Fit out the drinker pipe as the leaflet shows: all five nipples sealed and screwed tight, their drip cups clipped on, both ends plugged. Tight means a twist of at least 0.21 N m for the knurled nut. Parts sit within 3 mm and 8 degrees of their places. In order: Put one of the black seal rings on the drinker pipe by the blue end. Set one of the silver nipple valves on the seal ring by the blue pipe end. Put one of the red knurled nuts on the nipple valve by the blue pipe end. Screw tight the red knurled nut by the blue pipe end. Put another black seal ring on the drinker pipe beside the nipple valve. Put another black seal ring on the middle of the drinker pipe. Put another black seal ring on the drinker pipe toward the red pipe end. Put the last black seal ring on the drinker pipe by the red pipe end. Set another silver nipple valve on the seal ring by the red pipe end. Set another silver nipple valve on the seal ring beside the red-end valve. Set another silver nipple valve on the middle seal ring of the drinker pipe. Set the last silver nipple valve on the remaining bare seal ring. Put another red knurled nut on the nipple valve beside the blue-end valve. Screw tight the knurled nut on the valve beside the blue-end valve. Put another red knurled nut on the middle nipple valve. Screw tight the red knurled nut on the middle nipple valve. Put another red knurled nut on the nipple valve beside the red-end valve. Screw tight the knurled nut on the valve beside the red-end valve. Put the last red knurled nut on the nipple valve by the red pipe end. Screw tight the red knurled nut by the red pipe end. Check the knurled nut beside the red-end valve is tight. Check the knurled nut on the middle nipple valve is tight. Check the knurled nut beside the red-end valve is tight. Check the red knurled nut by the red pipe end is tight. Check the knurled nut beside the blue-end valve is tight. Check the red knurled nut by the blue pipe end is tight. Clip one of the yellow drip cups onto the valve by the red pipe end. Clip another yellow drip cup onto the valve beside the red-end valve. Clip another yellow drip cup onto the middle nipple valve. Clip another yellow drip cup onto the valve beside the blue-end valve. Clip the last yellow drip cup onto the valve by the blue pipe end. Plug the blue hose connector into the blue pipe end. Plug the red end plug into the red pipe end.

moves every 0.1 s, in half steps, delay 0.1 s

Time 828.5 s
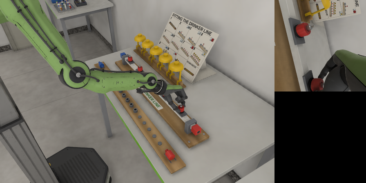C539 R543672426545581462564501577014t515526625i515567625m506543574r490540566e446602397

Rt500504499i500498499
Rt501510498i501493498m500500499r500500498
Rt502516496i502488496m500500497r500500497
Rt502518495i502486496
R501498502503504501500m500500497r500500497
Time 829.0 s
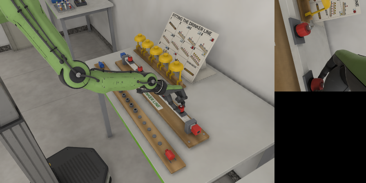C539 R543672426545581462564501577012t515528624i516566625m507544573r490540564e446602397

R501498502506512506500i502486496m500500497r500500497
R501498502509520510500m500500497
R503498503512524511500m500500497r500501497
R503498503512526513500
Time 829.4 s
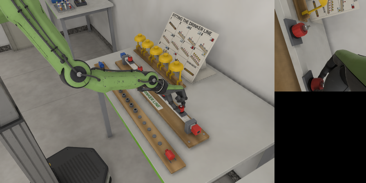C539 R543672426539584462570500572011t514528624i516565625m507544569r490540561e447601398

R503498501512528513500m500500497r500501497
R504498501514528510500
R504498501514528510500m500500497r500501498
R504498501515528508500
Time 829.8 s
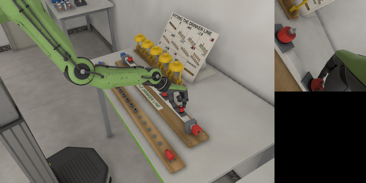C539 R543672426525590464582501557011t513528624i516565625m507544565r490541557e450600401

R504498501515528508500
R504498499514528506500t505517495m500501499r500501499
R504498499514528506500
R504498499514528506500
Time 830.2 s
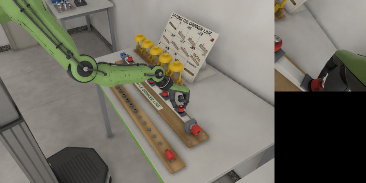C539 R543672426513594470592500540011t513528624i516565625m507544563r490542556e453599403

R504498499516528505500
R502498499516528504500
R502498499516528504500
R501498497516530504500
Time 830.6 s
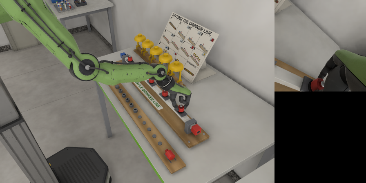C539 R543672426504598478598500521011t513528624i516565625m507545563r490543556e454598403

R501496497517530501500
R501498497516528499500
R501498497516528499500t506515496i501489497
R501498497516528499500t506516495i501487496
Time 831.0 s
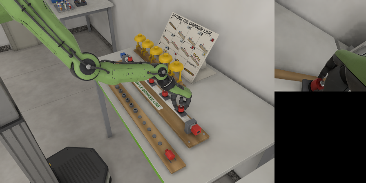C539 R543672426500599490600500501011t514528624i516565625m507545563r490543556e455598403

R502498499518526499500
R502498499518526497500
R502498499520526496500
R502498499519526494500
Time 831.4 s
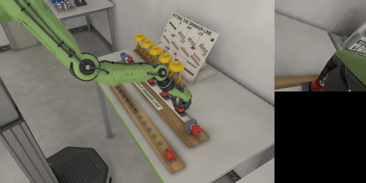C539 R543672426500600502598500482011t515528624i515565625m507545563r490543556e455598402

R501498497521524494500
R501498497520524492500
R499498498522522491500
R499498498524520489500
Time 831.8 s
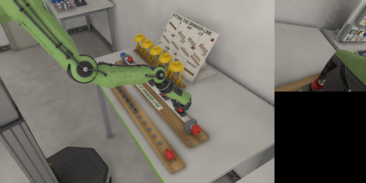C539 R543672426505599516594500465011t515528624i515565625m507545563r490543556e453598400

R499498498526516488500t503516496
R499498498523514487500
R501500497522510489500
R501500497516506491500
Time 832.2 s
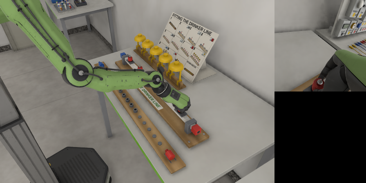C539 R543672426516594531589500454011t515528624i515565625m507545563r490543556e449599396

hold
hold
R503498501
hold
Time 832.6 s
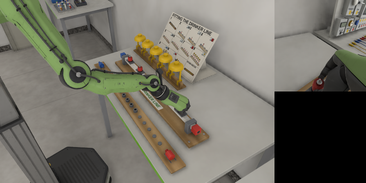C539 R543672426520591537587501451011t515528624i515564625m507545563r490543556e448600394

Rt502508498i501494498
Rt500499500i500499500
Rt500498500i500501500
Rt500498500i500503500
Rt501497500i500504500
Ri500503500
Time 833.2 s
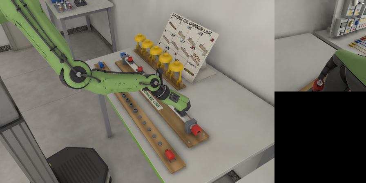C539 R543672426520591537587500452016t514525624i515567625m507545563r490543556e448600394

Rt500498500i500501500m500500501r500500501
Rt500499500i500501500m500499505r500498505
R498500501494498502500m500499506r500497506
R501500502484494509500i500502501m500500506r500498507
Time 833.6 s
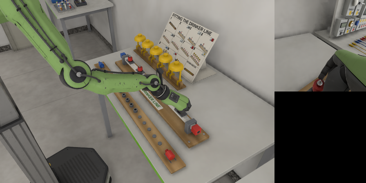C539 R543672426520591537588500452019t515523624i515569625m507544566r490541559e448600394

R502498506476490511500m500500506r500499505
R504498507473484513500m500500502r500500504
R502500506473480513500m499500502
R503498503472478511500m499500502
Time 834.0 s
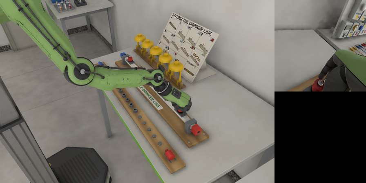C539 R543672426510597523592500460020t515523624i515571626m507544571r490540565e451599398

R501498504476476510500
R501498504477472507500m500500502
R501500504476472505500
R501500504478470505500
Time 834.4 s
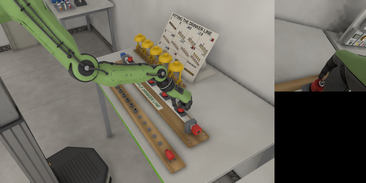C539 R543672426501600506597500477020t515523624i515571626m506543574r490540566e454598401

R500500506480470504500
R497500505480470502500
R497500503481468500500
R499500503481468500500
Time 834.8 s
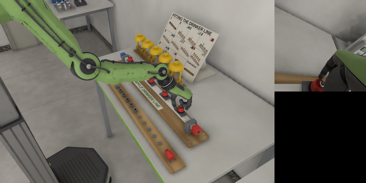C539 R543672426499600491600501498020t515523624i515571626m506543574r490540566e455598403

R499500504481470500500
R499500504482470497500
R497502505482468497500
R497502503482468495500
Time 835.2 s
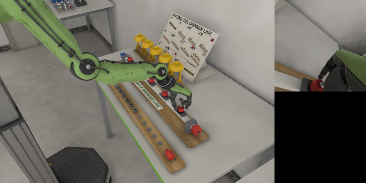C539 R543672426504598479598500521020t515523624i515571626m506543574r490540566e455598403

R497500503484468495500
R497500503483468493500
R497500503483468493500
R496502501485470492500
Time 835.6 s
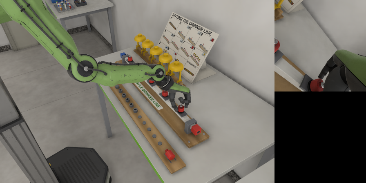C539 R543672426514594469591501542020t515523624i515571626m506543574r490540566e453599402

R494502502484470490500
R494502502484468490500
R494502502484468488500
R496502501486470488500
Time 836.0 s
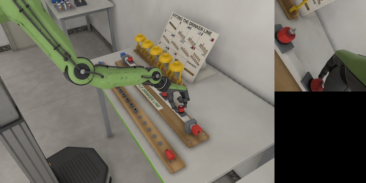C539 R543672426528588463579501561020t515523624i515571626m506543574r490540566e450600400

R496502499488472487500
R496502501488474487500
R496502501491482490500
hold
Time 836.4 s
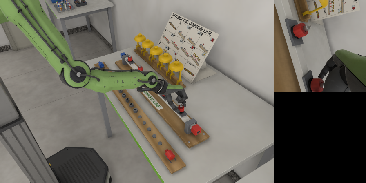C539 R543672426543581461566501575020t515523624i515571626m506543574r490540566e447601398

R498500501499498498500
hold
hold
Rt500505500i500493500
hold
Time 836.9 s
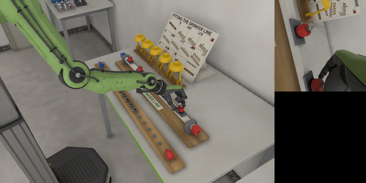C539 R542672426545581462564500577020t515523624i515571626m506543574r490540566e446602397

Rt500505500i500493500
Rt500505500i500498499
R500500500t500502499i500494498
Rt501508498i502488497m500500498r500500499
Rt501513496i502483495m500500497r500500497
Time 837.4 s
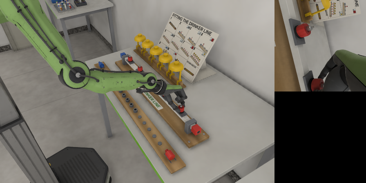C539 R542672426545581462564501577012t515528625i515566626m506544574r490540566e446602397

Rt502516496i503482495m500500497
R499498498501504502500m500500497r500500497
R502498499506512506500m500500497r500500497
R502498499509520510500m500500497
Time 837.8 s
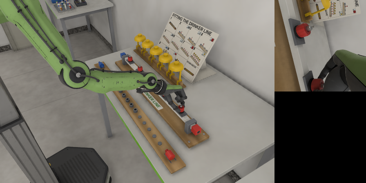C539 R543672426544581462565501576011t515528624i516564626m506544571r490540563e446602397

R504498499512524511500m500500497r500501497
R504498499512526513500
R504498499512528513500t501515495m500500497r500501497
R504498499514528510500
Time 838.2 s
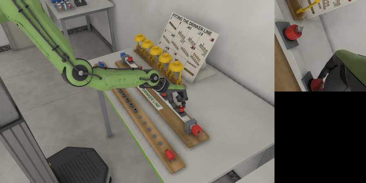C539 R543672426532587462576500565011t515528624i516564626m506544567r490541559e449601399

R503498497513528509500m500500497r500501498
R503498497515528508500
R503498497515528508500
R501498497515528508500m500501499r500501499
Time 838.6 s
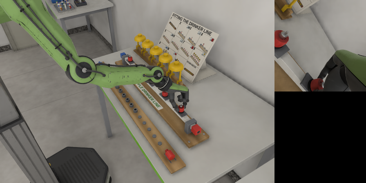C539 R543672426518592466587500549011t515528624i516564626m506544564r490542557e451600402

R502498499514528506500
R502498499514528506500
R501498497514528506500
R501498497516528504500
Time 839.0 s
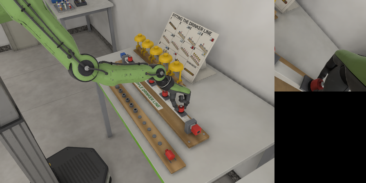C539 R543672426508596474595500531012t515528624i516564626m506545563r490543556e453599403

R501498497516528504500
R501498497516528504500
R499500498515528502500t503516496
R499498498517528501500
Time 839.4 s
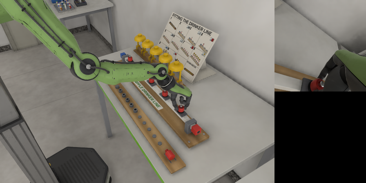C539 R543672426501599484599501511012t515528624i516564626m506545563r490543556e455598404

R499498498516528499500
R499500498516526499500
R499500498518526499500
R499498498518526497500
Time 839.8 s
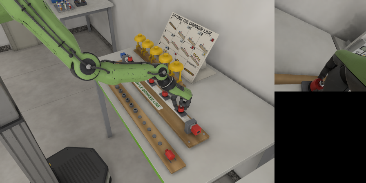C539 R543672426499600496600500491012t515528624i516564626m506545563r490543556e455598403

R499498498520526496500
R499500498520526496500
R499498498521524494500
R499498498520522492500
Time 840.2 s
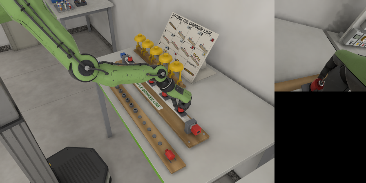C539 R543672425502600509596500473012t515527624i516564626m506545563r490543556e454598401

R497500499522522491500
R497500499524520490500
R497500497526518488500
R497500497524514489500
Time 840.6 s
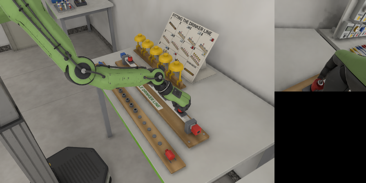C539 R543672425511597524591500458012t514528624i516563626m506545563r490543556e451599398

R497500499522510489500
R498500501516506491500
hold
Rt505517495i502485495
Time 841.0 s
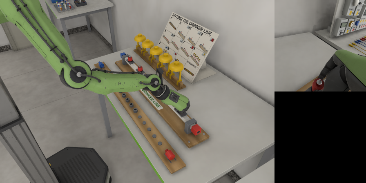C539 R543672425520591537588500452012t514528624i516564626m506545563r490543556e448600394

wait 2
Rt503508498i501492498
Rt500499500i500499500
Rt500498500i500501500
Rt500497500i500502500
Rt500497500i500503500
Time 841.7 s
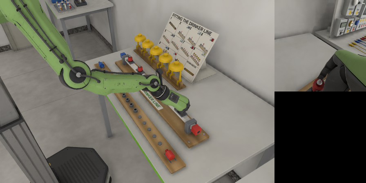C539 R543672426520590537588500452014t513526624i516565626m506545563r490543556e448600394

Rt501496500i500506500m500499503r500499502
Rt501498500m500499506r500498506
Ri499503499m500500506r500497507
Rm500500506r500498506
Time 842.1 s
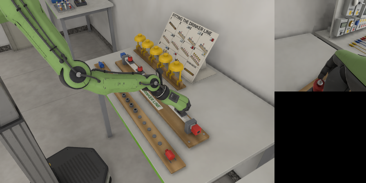C539 R543672426520590537588500452020t514522624i516571626m506544566r490542558e448600394

Rt501501500m500500505r500500504
R500500500494498502500m500499504r500500503
R501500502484494509500i500499500m500500502
R504498505474488512500m500500501
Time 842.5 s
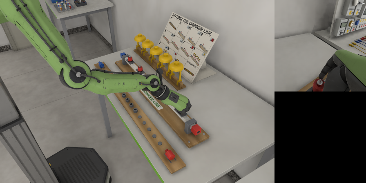C539 R543672426520591536588500452020t515523624i515572625m506543573r490540565e448600394

R504496507473484513500
R504498505473480513500m500500501
R501498504474478512500
R501498504476476510500
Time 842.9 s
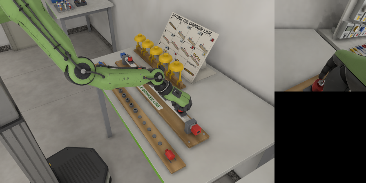C539 R543672426509598520592500461019t515523624i515571625m506543574r490540566e452599399

R501500502475474508500
R501498504476472505500
R502498506478470505500
R500500506480470502500
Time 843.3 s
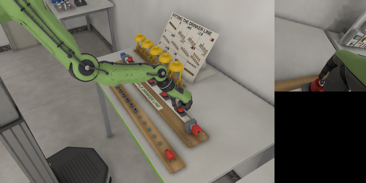C539 R543672426500600504598500479019t515523624i515571625m506543574r490540566e454598402

R499500504480470502500
R499502503482468501500
R501500504481468500500
R499502504483468499500
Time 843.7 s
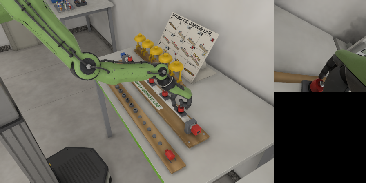C539 R543672426500599490600501501019t515523624i515571625m506543574r490540566e455598403

R497500505482468497500
R497500503482468497500
R497500503482470495500
R497500503484470495500
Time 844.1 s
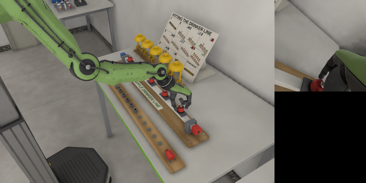C539 R543672426505597477597501524019t515523624i515571625m506543574r490540566e454598403

R497502503483468493500
R496502501483468493500
R494502502483468493500
R494500502484468490500
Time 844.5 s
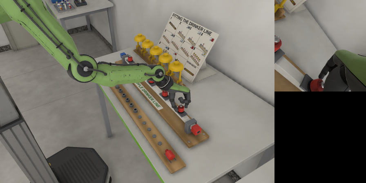C539 R543672426515593468590501545019t515523624i515571625m506543574r490540566e452599402

R494502502484470490500
R496502501486470488500
R497502503486470488500
R496502501486472488500
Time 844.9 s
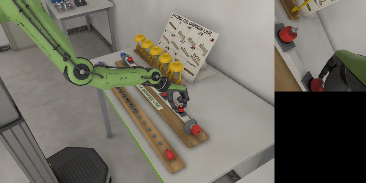C539 R543672426530588462578501563019t515523624i515571625m506543574r490540566e449601400

R496502501488474487500
R496500501493480490500
R496500499496490495500
hold
